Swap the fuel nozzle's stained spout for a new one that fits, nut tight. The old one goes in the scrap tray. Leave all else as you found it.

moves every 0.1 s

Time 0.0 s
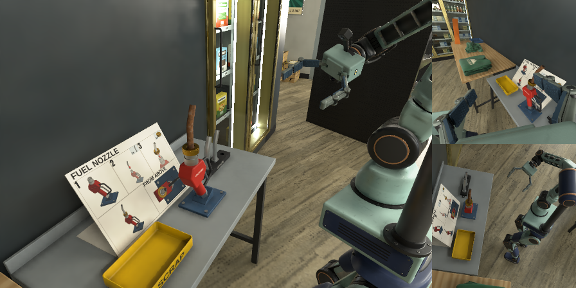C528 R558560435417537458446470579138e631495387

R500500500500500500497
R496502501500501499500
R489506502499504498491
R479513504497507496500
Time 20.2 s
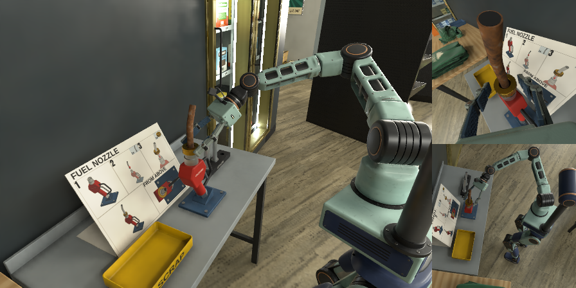C528 R482613452430559460451500587073e614551484

R499499497499535501500
R500500497499531501500
R499500498499530500500
R499500499500530500500e457440437
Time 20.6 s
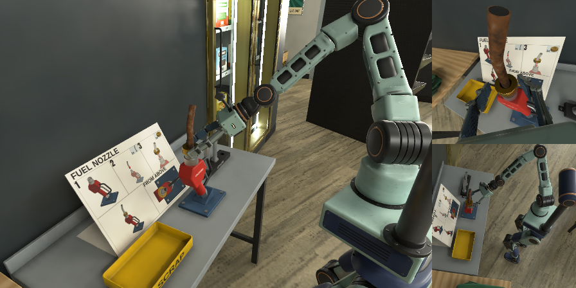C528 R481613451419558496496501600073e607518463

R499500499500530500500
R500501501501531499500
R499499500501531499500
R498498499501532499500e462488453
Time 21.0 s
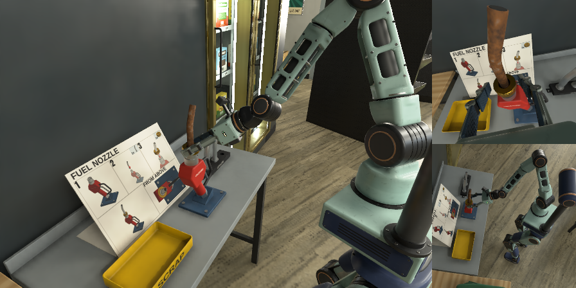C528 R481612451425558533540500591073e588502437

R499499499500532499500
R498500498500533499500
R497500497500538499500
R496502496500543499500
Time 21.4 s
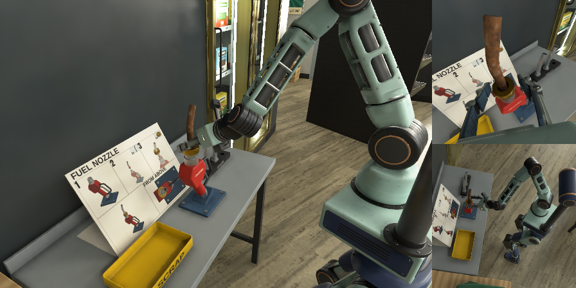C528 R481611451453558567582501557073e572505427

R496504495499546499500
R496504496499549499500
R495504496499547499500
R495504496500543499500
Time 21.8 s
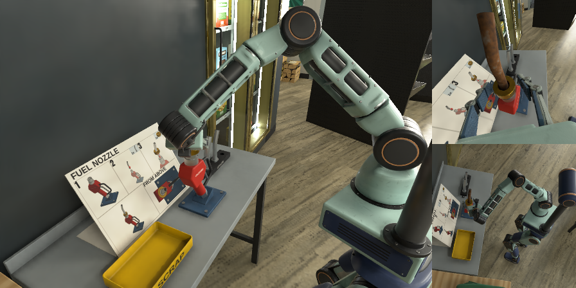C528 R479611450508559581600500490073e546522422

R496503498500535499500
R497503498500524499500
R498503499500515500467
R499502500500508501500
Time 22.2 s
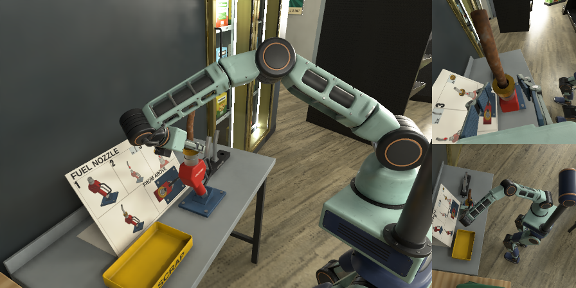C528 R478612449534559573591499458067e534538419

R499501501500499501500
R501500501501492500500
R503500500501482500500
R503500500500471500500
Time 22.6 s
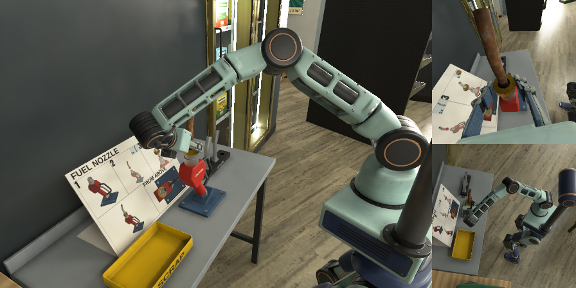C528 R478612450519558579597500476054e537533419

R503500501499464500500
R504499501500461500500
R503499502500460499500
R503499503500460499500e550464509
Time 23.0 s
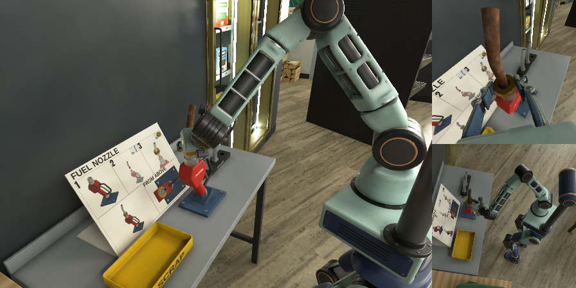C528 R480612450469558575593501537054e557513423

R502499503500462499500
R502499503500463499500
R501500502500465499500
R501500502500469499500
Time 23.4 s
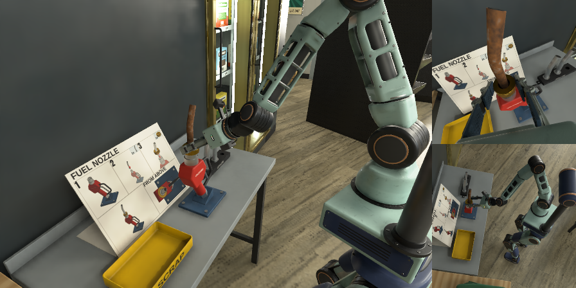C528 R481612451433558546557501582054e578502426

R501500501500472499500
R500500501500474499500
R500501500500473499500
R500501499500473499500
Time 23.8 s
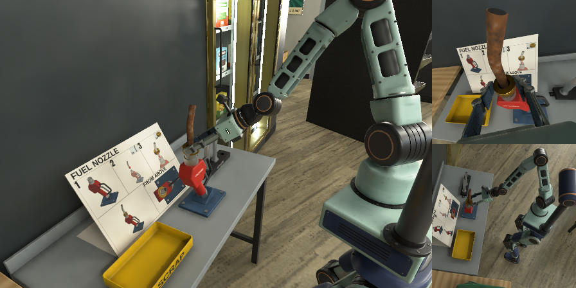C528 R482612452420558516519501598054e591502439

R499501499500472499500
R499501499501472500500
R499500499501471500500
R498500500501470501500e536577564
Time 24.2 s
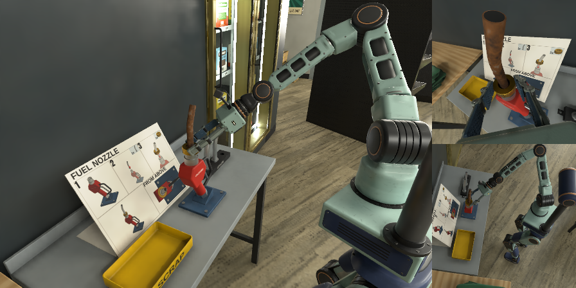C528 R482612453422560481476500597054e611522468

R498499501500469501500
R498499501500467502500e500575539
R497499501500464502500
R497500502499462502500
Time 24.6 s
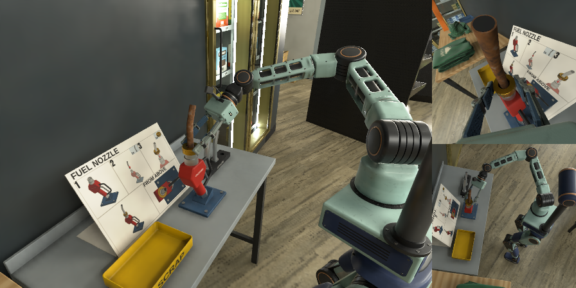C528 R481612453443560443430501571054e611553485

R497500502499461502500
R497501501499467502500
R498501500500476502500e451521494
R499501500500487501519
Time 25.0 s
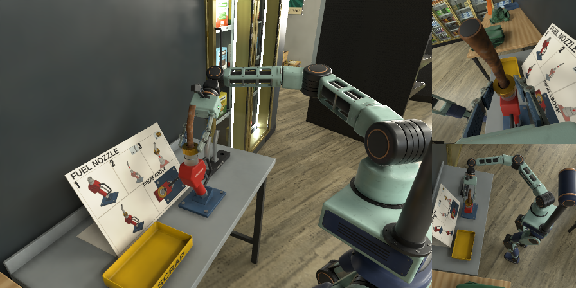C528 R481612454474559424406501533054e586568485

R500501499500502501500
R500500499500515501500
R500498500500529502500
R500498499500539501500e571472503
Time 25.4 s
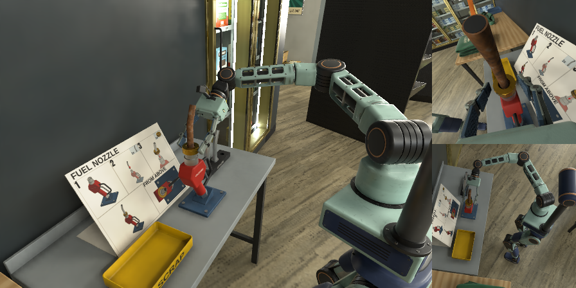C528 R481613453453559434419500558073e597564487

R501498498499542501500e563463494
R500498498499542501500
R500498498499539501500
R500499497499534501500
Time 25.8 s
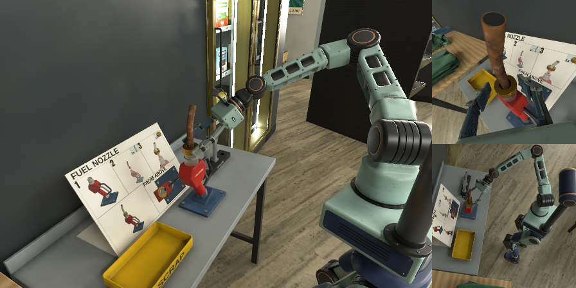C528 R481612452424559472465500594073e615540480

R500500497499532500500
R500500498500531500500e462429437
R499500499500530500500
R500501501501531499500e453457435
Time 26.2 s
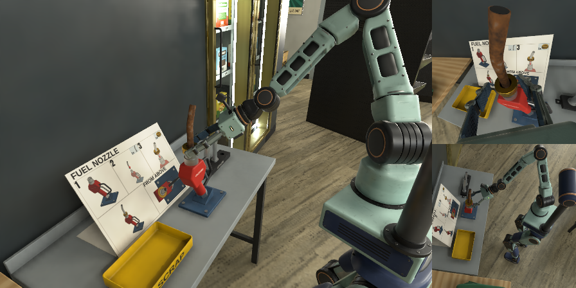C528 R481613451419558508511501599073e601511455

R499500500501531499500
R499499499501531500500
R498498499501531500500
R498499499500532499500
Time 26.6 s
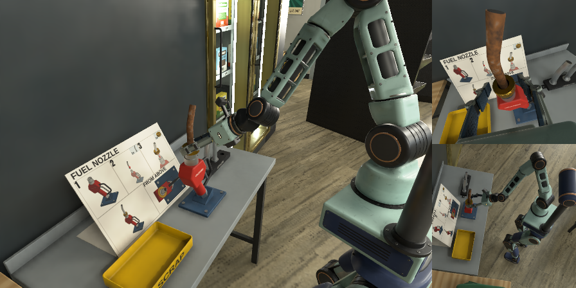C528 R481612451431557544554501584073e584502433

R497500498500535499500
R496501497500541499500
R496502496500546499500
R496503495499548498500
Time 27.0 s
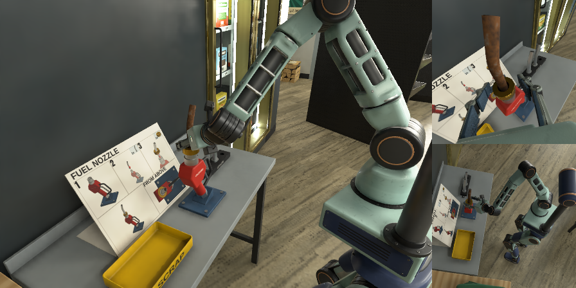C528 R480611451470558576593501536073e563509426

R496504495499549499500
R495504496499546499500
R495503497500541499500
R496503498500531500500
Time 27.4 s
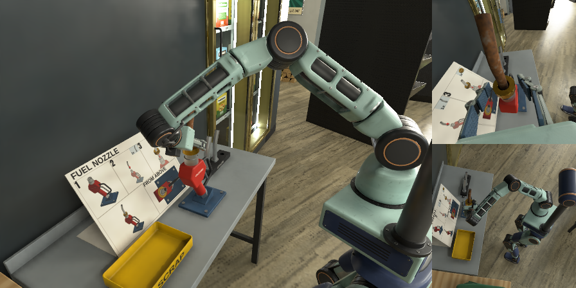C528 R479611450523559578596499471073e539530421

R497504498500520500500
R499502500500510500500
hold
hold
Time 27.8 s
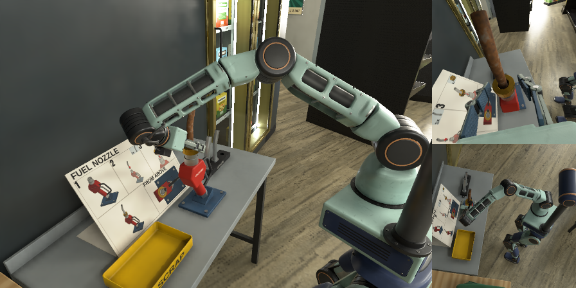C528 R478612449534559574591499459073e534538419

hold
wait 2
R499500500
hold
R499501500
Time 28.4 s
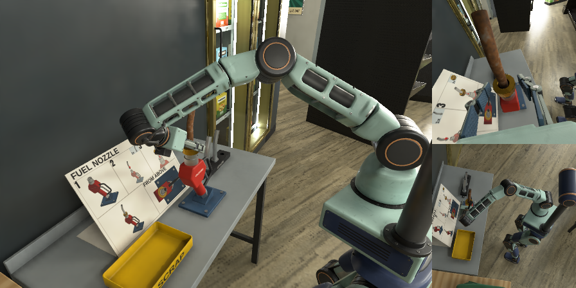C528 R478612450533559574591500459073e534538419

hold
hold
hold
R500500500500501500467
R500500500500502500500
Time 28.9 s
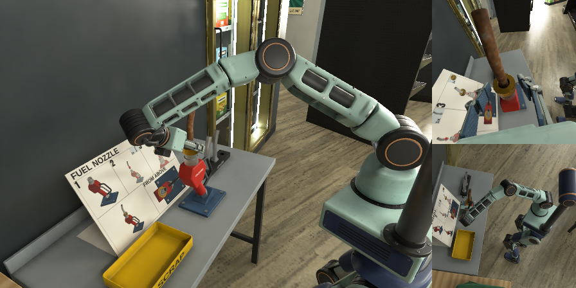C528 R478612450534559574591500459073e533538419

R500500500500497500500
R501500501500488500500
R502499501500476500500
R503498501500467500500
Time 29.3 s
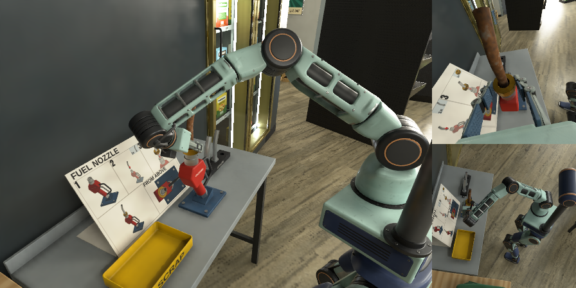C528 R478612449520559579597500476054e538531420

R503498502500462500500
R503498503500460500500
R502498504500460500500
R502498504501461500500e551467508
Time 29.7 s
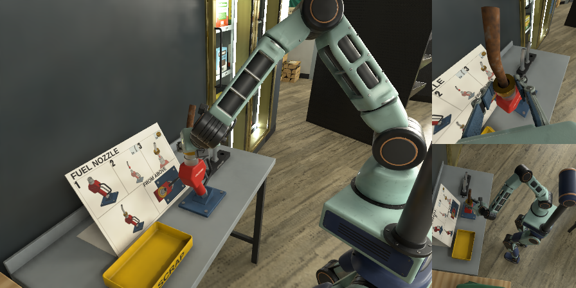C528 R480612450469559575593500537054e560511423

R501498504501463500500e548473507
R501498504501463500500e546478506
R500498503500466500500e541485508
R500498502500471499500
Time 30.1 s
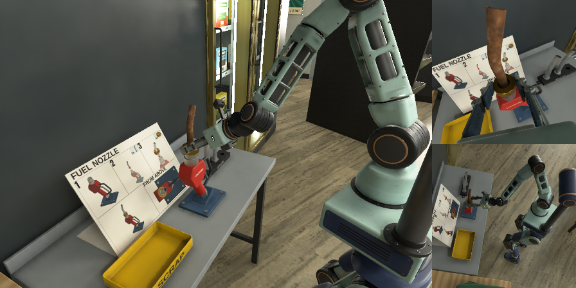C528 R481612450433558547558501582054e580501427

R499499502500472499500
R499499501500472500500
R499500500500472500500
R499500499500472500500
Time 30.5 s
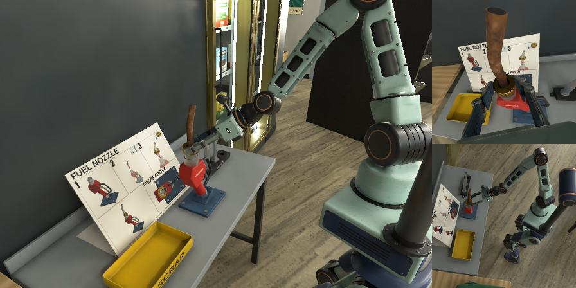C528 R482612452420559514517500599054e595504443

R498500499501471500500
R498499500501472501500
R498499501501471501500e537573565
R497498501501470502500e521575552
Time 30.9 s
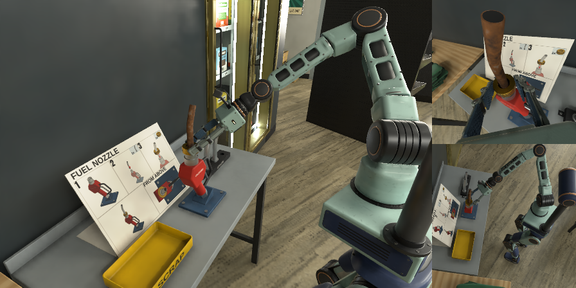C528 R482613453423560478473500596054e613529473

R497498501500468503500
R496498501500465503500
R496499502500462502500
R496499502499462502500
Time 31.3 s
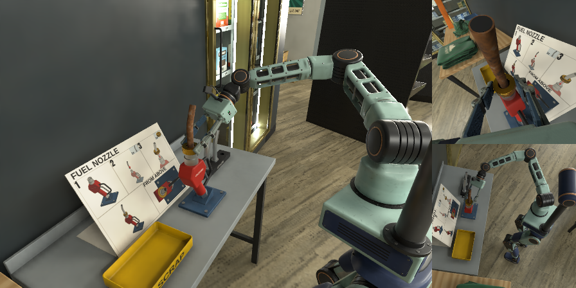C528 R481613454447560440426501567054e606559487

R496500501499465502500
R497500500500474502500
R498500500500485502519
R499500500500499502500
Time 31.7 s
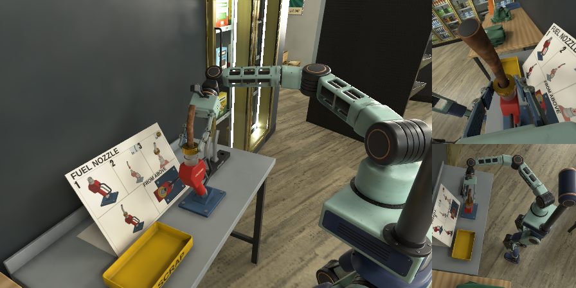C528 R481612454475558423405501532056e583567484

R499500499500512501500e529496506
R501499498501526501500
R502499498501536500500e568474505
R503498497500541500500
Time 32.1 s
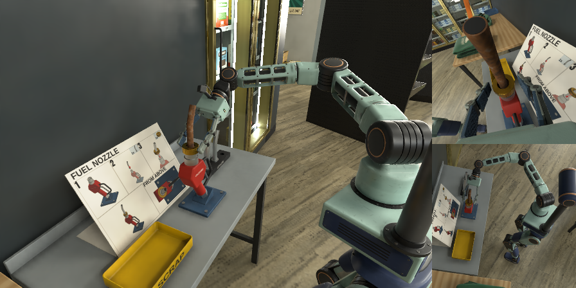C528 R481613454451559436421500561073e602561487

R501498496499543501500e550446484
R501500495499540501500e526431471
R501501495499536500500
R501501496499532500500
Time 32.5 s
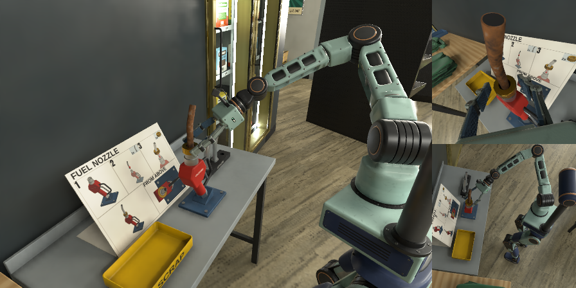C528 R481612452423559475470500595073e614532475

R501500497500531500500e464428438
R500500499500531500500
R500501500501531499500e454454434
R500500500501531499500
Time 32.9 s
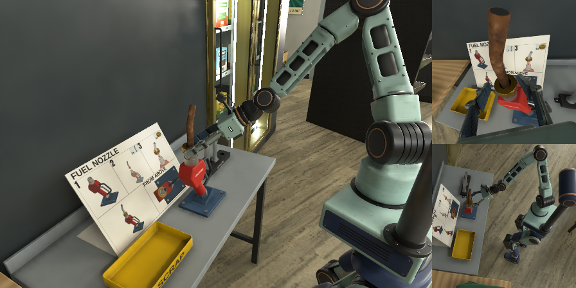C528 R481612451420558512515501599073e597507449

R500499500501532499500
R498498499501532499500
R498499499500532499500
R498500498500534499500
